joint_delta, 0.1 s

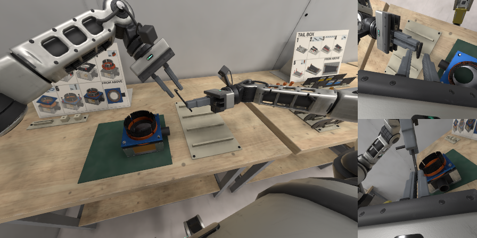R joints 48 80 -64 111 -6 53 -79, 383 -179 165, 11 99 -5, 90 -12 -41, 5. L joints 91 -1 -72 61 -61 90 -114, 411 -138 211, -42 -49 -77, -11 87 -49, 24. Torso joints 430. Base. Head -22 45. Camera 115 -31 403, 65 -27 -71, -38 -93 0

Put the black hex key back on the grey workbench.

R500500500500500500500495 L530500517449515546479500 B500500500 E501500
